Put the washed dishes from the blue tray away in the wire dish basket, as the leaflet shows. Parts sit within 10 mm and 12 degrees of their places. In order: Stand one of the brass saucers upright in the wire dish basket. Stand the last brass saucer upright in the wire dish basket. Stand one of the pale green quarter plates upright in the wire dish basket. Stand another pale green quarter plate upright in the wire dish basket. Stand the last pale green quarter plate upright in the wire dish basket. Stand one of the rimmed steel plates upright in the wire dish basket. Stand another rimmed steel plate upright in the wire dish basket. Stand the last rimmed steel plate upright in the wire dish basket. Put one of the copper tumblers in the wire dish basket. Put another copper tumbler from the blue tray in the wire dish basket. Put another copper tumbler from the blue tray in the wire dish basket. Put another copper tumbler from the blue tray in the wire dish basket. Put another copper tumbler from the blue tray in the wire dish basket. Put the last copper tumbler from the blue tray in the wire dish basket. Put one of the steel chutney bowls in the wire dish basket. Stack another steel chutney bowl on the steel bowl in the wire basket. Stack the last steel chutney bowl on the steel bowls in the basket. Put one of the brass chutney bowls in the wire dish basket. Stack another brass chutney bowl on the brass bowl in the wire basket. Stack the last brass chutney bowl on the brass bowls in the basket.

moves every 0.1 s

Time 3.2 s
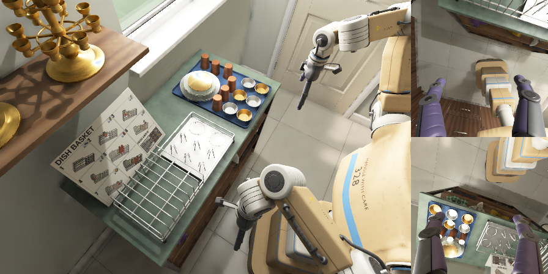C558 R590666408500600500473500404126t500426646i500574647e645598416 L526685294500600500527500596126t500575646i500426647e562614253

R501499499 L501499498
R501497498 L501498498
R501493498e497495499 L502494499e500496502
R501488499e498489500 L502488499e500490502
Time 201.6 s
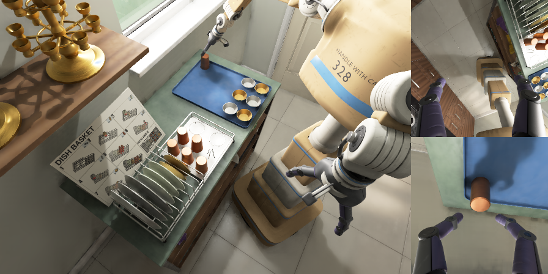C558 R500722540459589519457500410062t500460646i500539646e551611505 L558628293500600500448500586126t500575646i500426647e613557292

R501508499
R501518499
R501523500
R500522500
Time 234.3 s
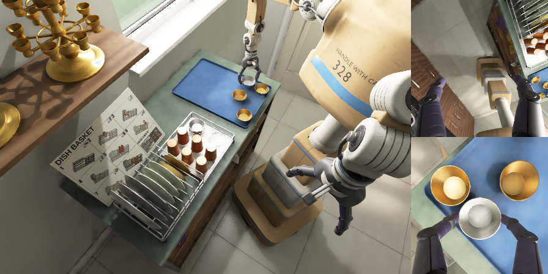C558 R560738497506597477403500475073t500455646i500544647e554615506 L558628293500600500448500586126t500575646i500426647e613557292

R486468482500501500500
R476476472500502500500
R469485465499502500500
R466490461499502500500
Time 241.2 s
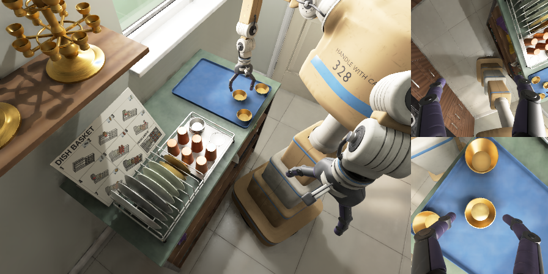C558 R547731474502597476400500492090t500446646i500553647e551609505 L558628293500600500448500586126t500575646i500426647e613557292

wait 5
R501499499
hold
hold
R501498500
hold
R501503500
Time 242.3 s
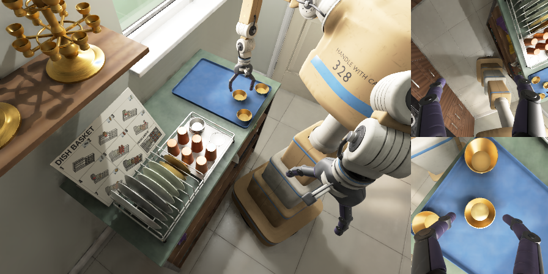C558 R547731474502597476400500492090t500446646i500553647e551609505 L558628293500600500448500586126t500575646i500426647e613557292

R501512500
R501519499
R501522499501501500500
R501519500
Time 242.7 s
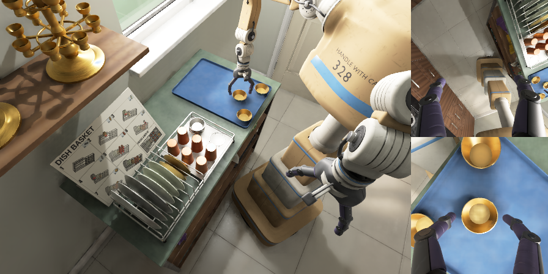C558 R547739474502597476400500492090t500446646i500553647e551616504 L558628293500600500448500586126t500575646i500426647e613557292

R501513500
R501507500
hold
hold
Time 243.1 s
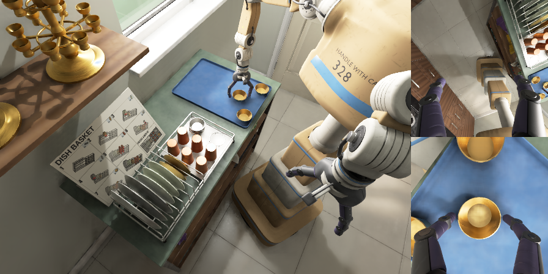C558 R547744474502597476400500493090t500446646i500553647e551620503 L558628293500600500448500586126t500575646i500426647e613556292

Rt500506500i500495500
Rt500513500i500489500
Ri500489500
Ri500496500
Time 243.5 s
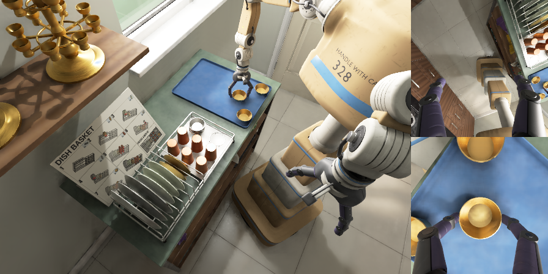C558 R547744474502597476400500493072t500457647i500545647e551620503 L558628293500600500448500586126t500575646i500426647e613557292

Rt500493500
Rt500496500i500493500
Rt500498500
Rt500504499i500492499
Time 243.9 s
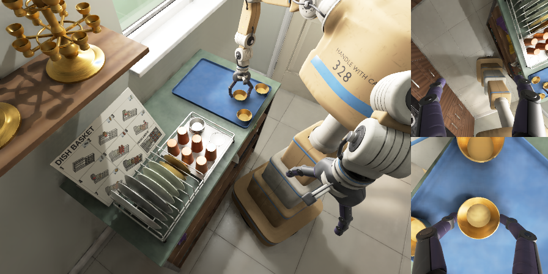C558 R547744474502597476400500493073t500452647i500542647e551620503 L558628293500600500448500586126t500575646i500426647e613557292

Rt500506499i500493499
hold
Ri500493499
R501497499t500505500
R501489499
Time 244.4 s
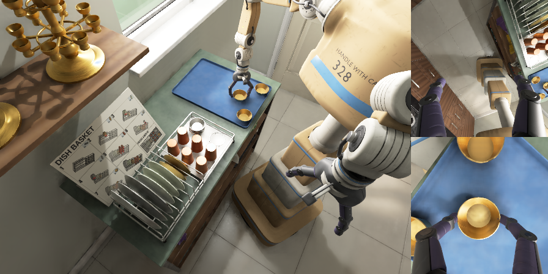C558 R547743474502597476400500493071t500454646i500541646e551620503 L558628293500600500448500586126t500575646i500426647e613557292

R501479499
R499469493
R495463486500501500500
R490467473500502499500
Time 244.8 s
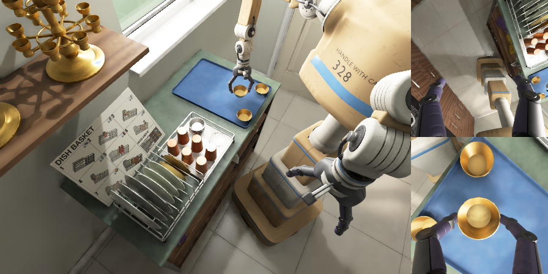C558 R545730470501597477400500494071t500454646i500541646e551610505 L558628293500600500448500586126t500575646i500426647e613556292

R484476462499503499500
R481486456499503500500
R480493453500503500500
R480496452500503500500
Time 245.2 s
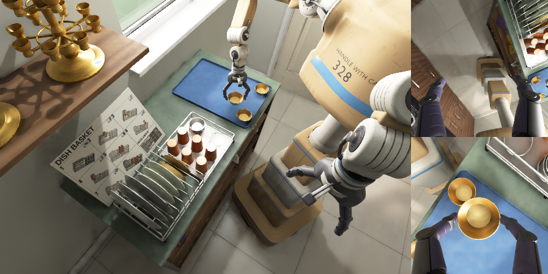C558 R536725451501597476400500498071t500454646i500541646e548613503 L558628293500600500448500586126t500575646i500426647e613557292

R480497453500503500500e483526480
R480497452500503500500
R479496451500503500500
R481496453501504500500
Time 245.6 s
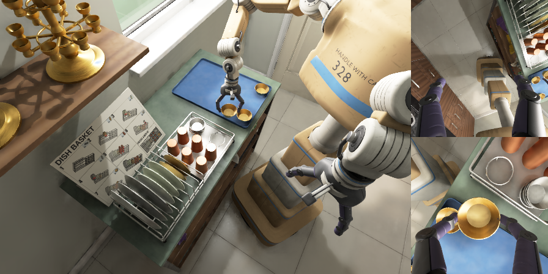C558 R526724430500597475400501503071t500454646i500541646e541624493 L558628293500600500448500586126t500575646i500426647e613557292

R480496452501504501500
R480496452500503501500
R481496454500503500500
R484499461500503500500
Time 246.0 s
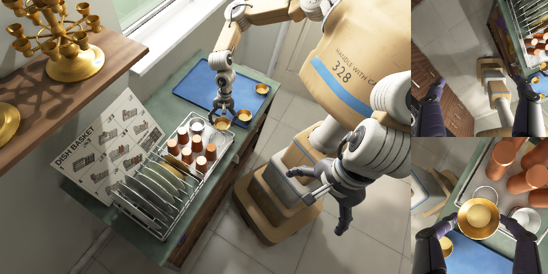C558 R517723410499597476400501508071t500454646i500541646e533633477 L558628293500600500448500586126t500575646i500426647e613557292

R488503468
R493507481500501501500
R499509494
R501506499
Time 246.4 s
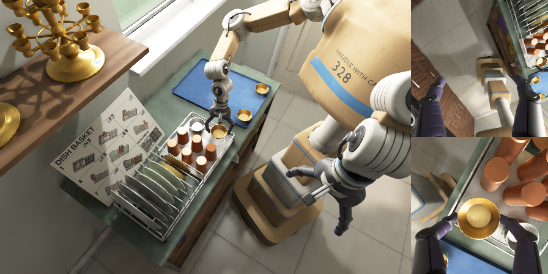C558 R514727403498597476400501510071t500454646i500541646e531637468 L558628293500600500448500586126t500575646i500426647e613556292

hold
hold
hold
R497508500
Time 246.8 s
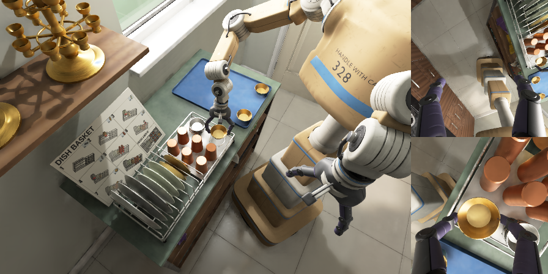C558 R514728403498597476400500510071t500454646i500541646e531637468 L558628293500600500448500586126t500575646i500426647e613556292

R494517501
R496521500
R499521500e501508489
R501515500
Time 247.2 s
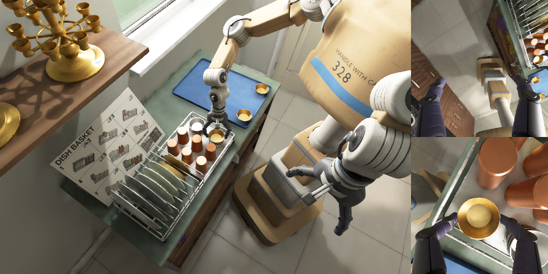C558 R512738404498597476400501509071t500454646i500541646e532641464 L558628293500600500448500586126t500575646i500426647e613557292

R502507500t500504500i500494500
R502502500t500501500i500498500
Rt500499500i500501500
Rt500497500i500503500
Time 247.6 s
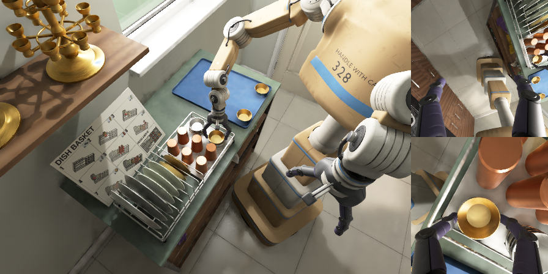C558 R512739404498597476400500510073t500452646i500542647e532642463 L558628293500600500448500586126t500575646i500426647e613557292

Rt500495500i500505500
Rt500492500i500510500
R502499499t500495500i500508500
Rt500499500i500505500
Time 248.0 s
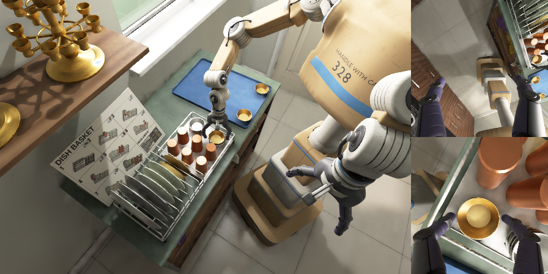C558 R512739403498597476400500510089t500445646i500551647e532642463 L558628293500600500448500586126t500575646i500426647e613557292

Rt500502500
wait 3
R501489501
R503480502
R509472506499497500500
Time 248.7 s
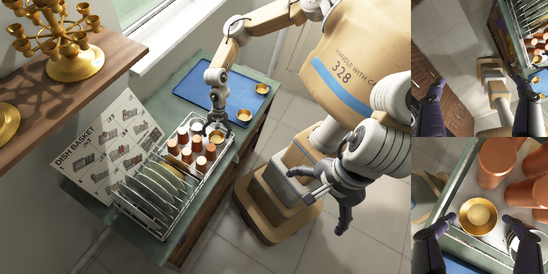C558 R512736404498597476400500510087t500447646i500551647e532640465 L558628293500600500448500586126t500575646i500426647e613557292

R515471513498494499500
R523479523496491499500
R532489531495488499500t500499500i500501500
R537495535494486498500
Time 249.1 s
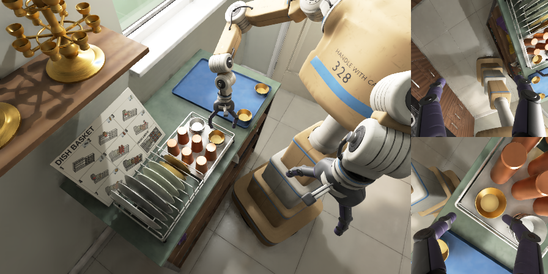C558 R521727413502596471400501497088t500447646i500552647e535634479 L558628293500600500448500586126t500575646i500426647e613557292

R537498535494486498500
R536499534493486499500i500501500
R535499533493486499500
R534499533494486498500i500501500
